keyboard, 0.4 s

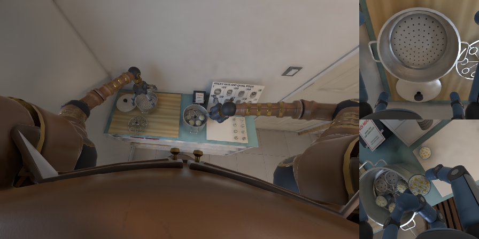R 268 828 396, 3 94 34, 7 33 -94, 96, tips 0 -141 158, 30 -1 179, 0 -26 113, -30 0 179. L -309 907 613, 0 100 -1, 67 0 -74, 195, tips 0 124 169, 123 0 170, 0 -124 170, -124 0 170. Base. Camera 1051, 0 92 40, 100 0 0

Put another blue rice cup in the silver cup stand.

R> a55 r3 w35 e16 x1 L> x1
